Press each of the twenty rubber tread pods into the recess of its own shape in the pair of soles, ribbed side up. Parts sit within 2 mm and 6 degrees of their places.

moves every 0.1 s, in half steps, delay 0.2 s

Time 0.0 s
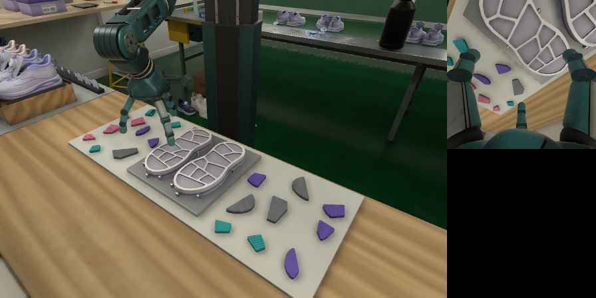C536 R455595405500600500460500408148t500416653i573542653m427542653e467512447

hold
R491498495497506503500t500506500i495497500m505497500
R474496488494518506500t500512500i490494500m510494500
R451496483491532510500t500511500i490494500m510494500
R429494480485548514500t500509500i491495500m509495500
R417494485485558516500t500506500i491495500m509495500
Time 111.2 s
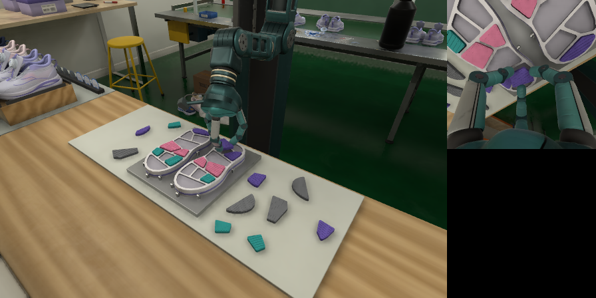C536 R499604399501600500532500595034t500476652i521512652m477513652e541556469

R494508500i496499499
R496510501i496499499m504497499
R499512502i497499499m504497499
Ri497500499m503497499
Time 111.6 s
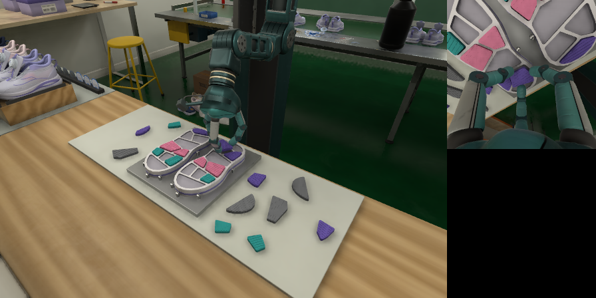C536 R498605399500600500532500595034t500476652i522512652m477513652e541556469

R500502500t500503499i497500499
Ri497500499
Ri497500499
Rt500502499i498500499m503498499
R500502500i498500499m503498499
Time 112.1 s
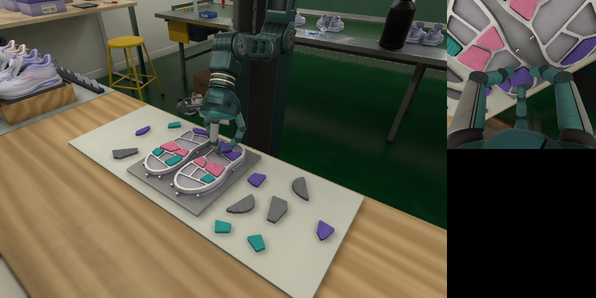C536 R498606399500600500532500595034t500476652i522513652m477513652e541556469

Ri498500499m502498499
R500502500t500501500i499500500m501499500
Rt500499500i501500500m499500500
Ri501501500m499501500
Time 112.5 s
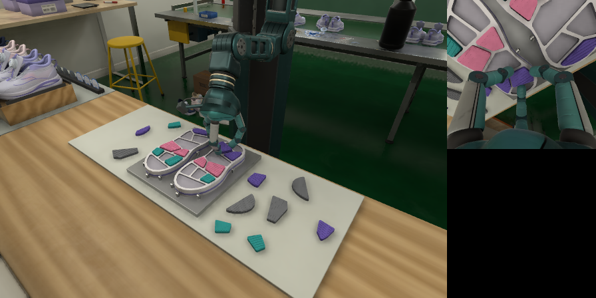C536 R498606399500600500532500595035t500475652i522513652m477513652e541556469

Rt500498500i502501500m498501500
Rt500498500i502501500m497502500
Rt500497500i503502500m496502500
Ri502501500
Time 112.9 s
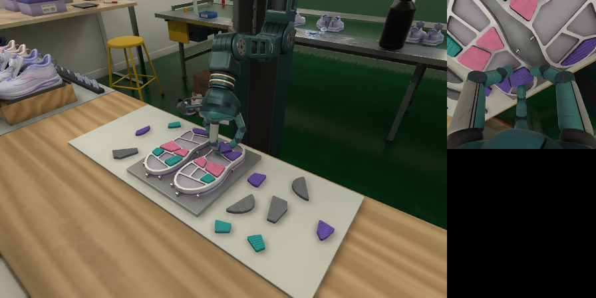C536 R498606399500600500532500595038t500473653i523514652m476514652e541556469

Rt500498500m499501500
Rm501499500
R500498500t500499500
R500488500
R503478497498500499500
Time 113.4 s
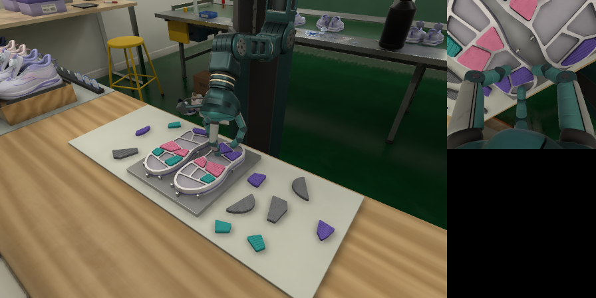C536 R498606399500600500532500595044t500470653i526515652m473516652e541556469

R521480479490502493500
R538490466483500486500
R531506474487500488500
R512516489i501500500
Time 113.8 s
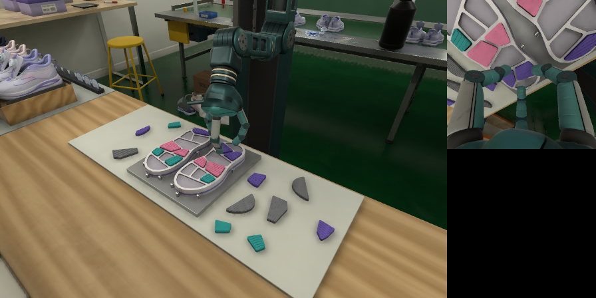C536 R500603396504600496533503594043t500470653i526515652m474515652e541556469

R501514498
hold
R500506500
Ri502501502
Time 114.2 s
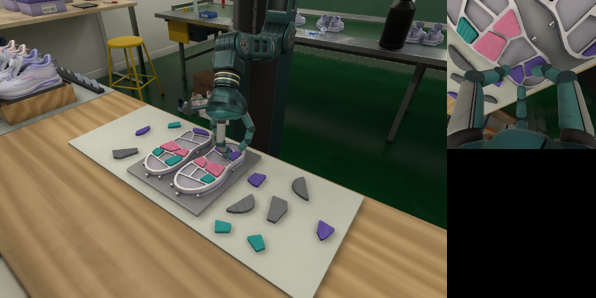C536 R503605394507599492533506594043t500470653i525514651m474515652e541556470

R500502500
R500492500i503502502
R501482496500498500500t500498500i505503502m499501500
R509482484499490504500i503502501
R522492469500478508500i501500500
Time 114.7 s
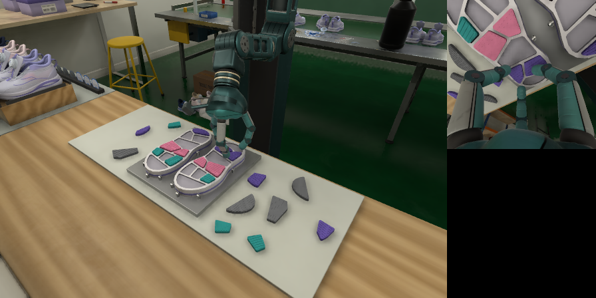C536 R503604394508599492533505594044t500470653i526515653m474515652e541557470

R539500447505464510500
R552502426509452511500i499499499
R559502409510446509500
R562502406507444504500
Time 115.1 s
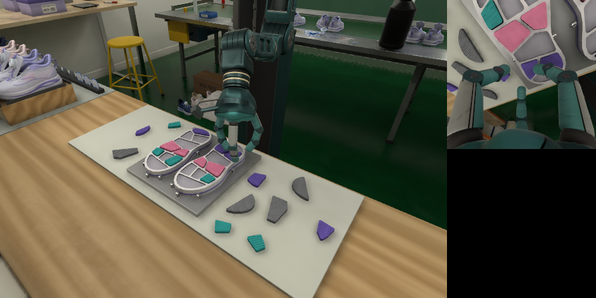C536 R509602386503600495514505599047t500468653i528516653m473516652e540556466

R564500407504444501500
R563500411500446500500
R556510419500452500500
R546522432498460499500
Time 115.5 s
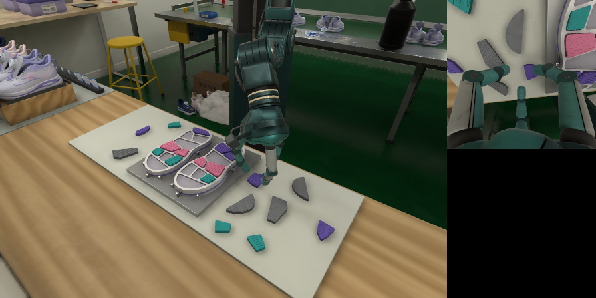C536 R522603366500600501474499597047t500468653i527516653m473516652e536552448

R527536458499476498500
R509540484
R501528498
hold
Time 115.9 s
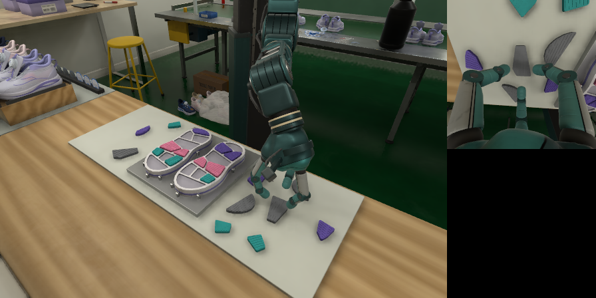C536 R530608354500600501452499588047t500468653i527516653m473516652e536546434

hold
hold
R498512499
R496524499500498500500
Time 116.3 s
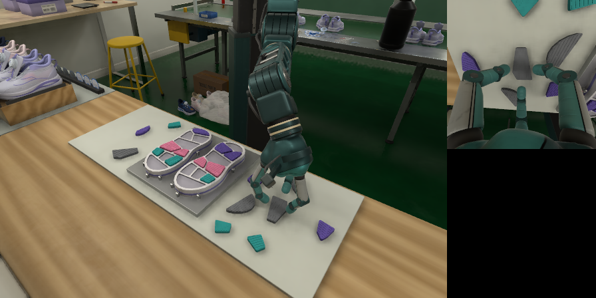C536 R530610355500600500452500588047t500468653i527516653m473516652e536545434

R496524499
R498516499
R500508500
hold
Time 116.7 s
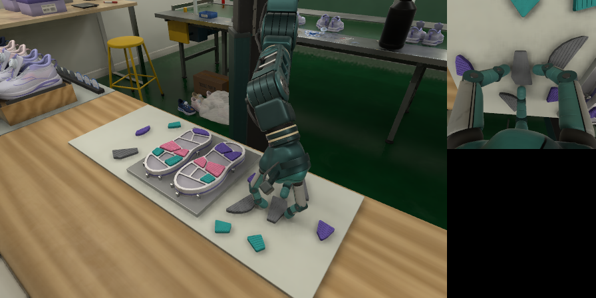C536 R529614354500600500451500587047t500468653i527516653m473516652e535545433

hold
Rt500503500i498499500m502499500
Rt500509500i493496500m507496500
Rt500512500i490494500m510494500
Rt500513500i490494500m510494500
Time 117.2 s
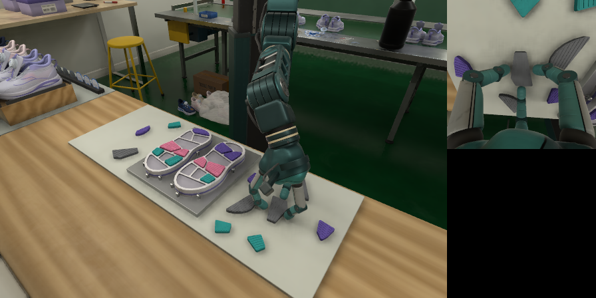C536 R529615354500600500451500587046t500469653i527516652m473516652e535545433

Rt500502498i497498498m503498498
Rt500505496i493496496m507496496
Ri492496495m507496495
R500498500i493496497m507496497
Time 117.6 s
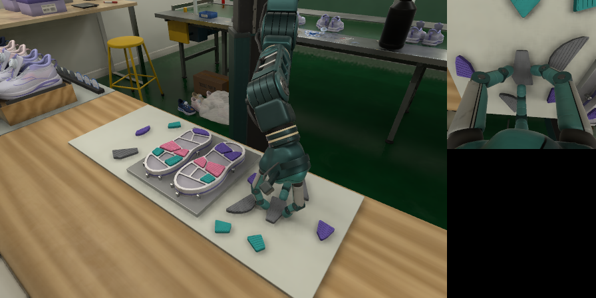C536 R529614354500600500451500587037t500474655i524514654m477514654e535545433

R500474500
R499448502496496501500
R488432511479472506500
R478434525465444512500
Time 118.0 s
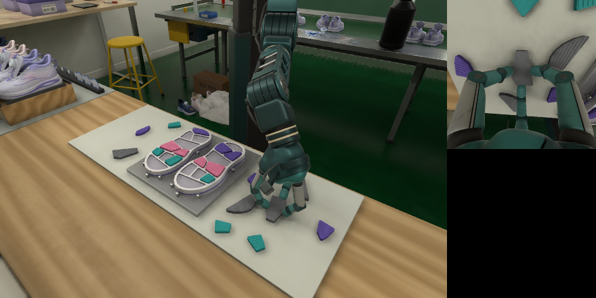C536 R529613354500600500451500587037t500474652i523513652m477513652e535545433

R466448536460422521500
R461464538464408529500
R461478538472404537500
R462484536478404545500
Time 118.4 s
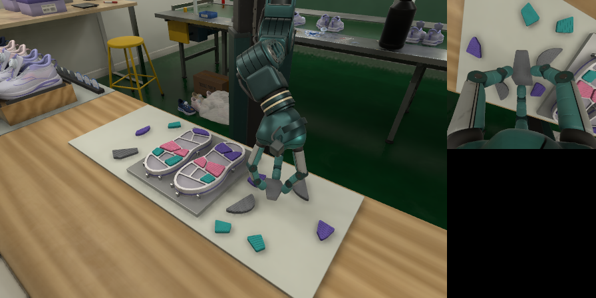C536 R525600358495598479424510565037t500474652i523513652m477513652e535550444

R461488538482408553500
R459488540486410559500
R460490542491412564500
R460490540495416570500
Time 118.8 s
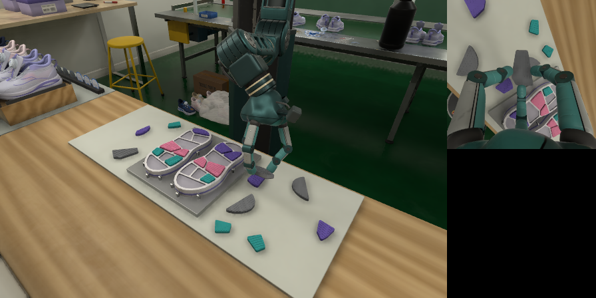C536 R517596365488589456401487502037t500474652i523513652m477513652e534552451

R461492538501420573500
R462492536506424575500
R462496536517426574500
R462500536526428571500
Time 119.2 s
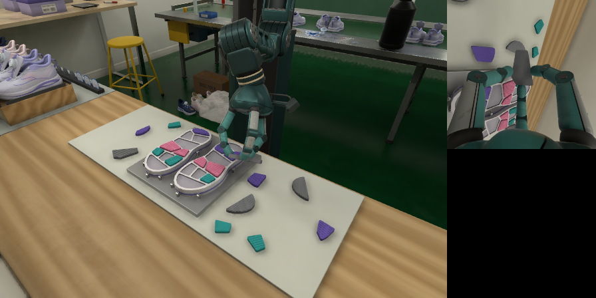C536 R508593373479578441433444451036t500474652i523513652m477513652e536554457

R460502536538428566500
R458506535546426560500
R457508533552424556500
R454510534556420549500
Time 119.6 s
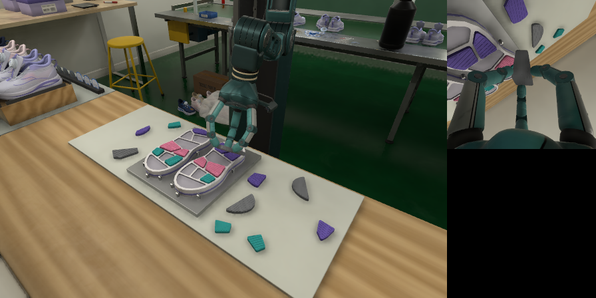C536 R500593381473576440498438422036t500474652i523514652m477513652e539555461

R454512534558416543500
R455512537555414538500
R457512537553410531500
R455512537551408524500
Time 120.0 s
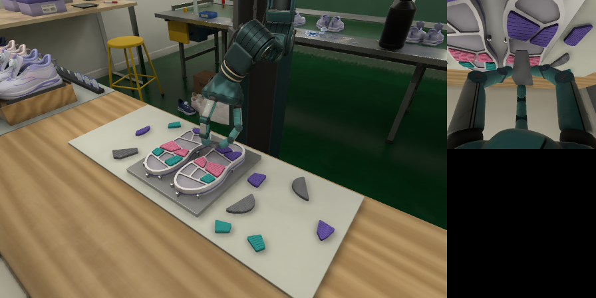C536 R491595389475586456561479423036t500474652i523514652m477513652e539555461

R455514537548408515500
R458516535546410508500
R462516530540418500500
R465516525533428493500
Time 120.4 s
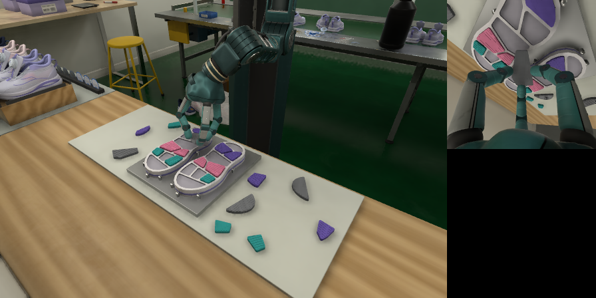C536 R483598397483595476596511476036t500474652i523514652m477513652e539556464

R473518519527446487500
R481520513521464486500
R492514506514482490500
hold
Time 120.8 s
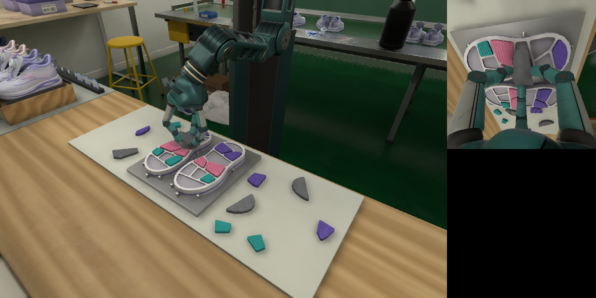C536 R476602403495600494596506529036t500474652i523514652m477513652e535555463

R502500501500498500500
hold
hold
R499506502500504500500t500505499m506497498
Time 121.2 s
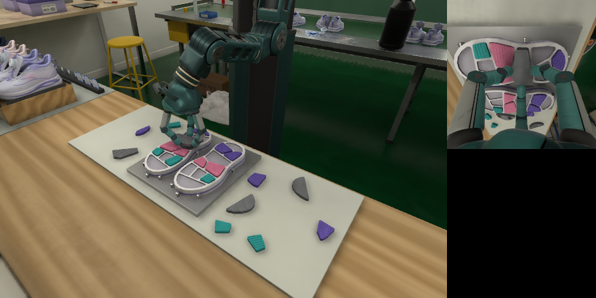C536 R475604403500600500593500537036t500474652i523514652m477513652e533555460

R499510504t500504499i495496498m505498498
R501508502t500503499i495497498m504498499
Ri496497498m504499499
R500500500i496497498m503499499
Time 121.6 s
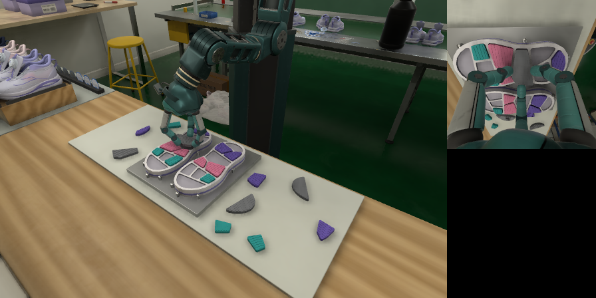C536 R475605404500600500593500536037t500474653i523514652m477513652e533555461

Rt500502499i496497499m503499499
Ri497497499m503499499
Rm503499499
R499500498i497498499m502499499
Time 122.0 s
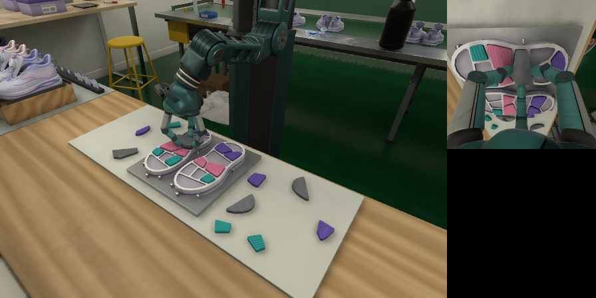C536 R475605404500600500593500536037t500474653i524514652m476514652e533555461

Rt500501500i499499500m501500500
Rt500499500i501500500m499500500
Rt500498500i501501500m499501500
Rt500498500i502501500m498501500
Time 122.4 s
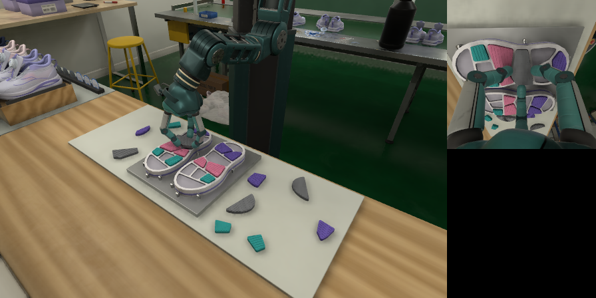C536 R475605404500600500593500536038t500473652i524514653m476514652e533555461

Rt500496500i503502500m497502500
hold
hold
hold
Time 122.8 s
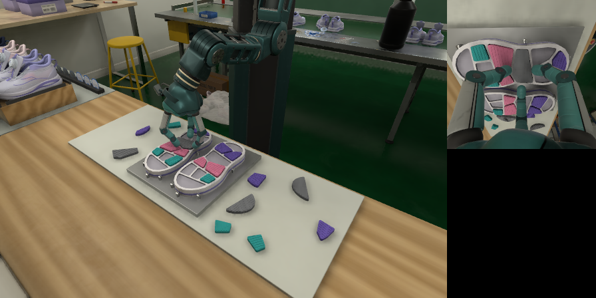C536 R475605404500600500593500536043t500471653i526515653m474515653e533555461

R494500506
R488498511
R489492509
R491486508501502502500
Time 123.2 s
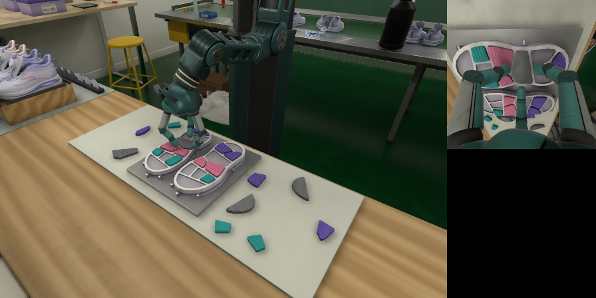C536 R474605405500600500593500536047t500468653i528516653m473516653e533555461

R479488521507502511500
R464494535514500517500
R470508529512500514500
R488516513
